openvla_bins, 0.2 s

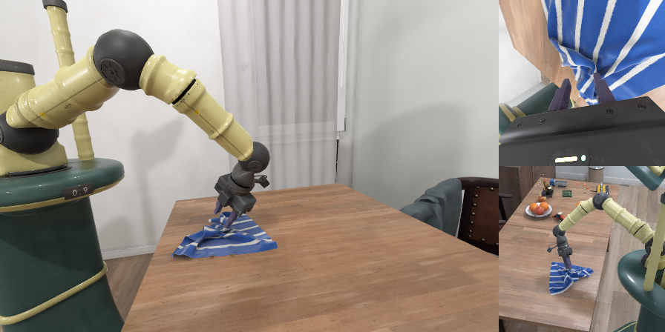R -76 147 650, -39 75 54, 65 64 -42, 43. Camera 339, -5 -98 -21

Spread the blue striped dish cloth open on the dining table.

126 121 125 115 132 112 113
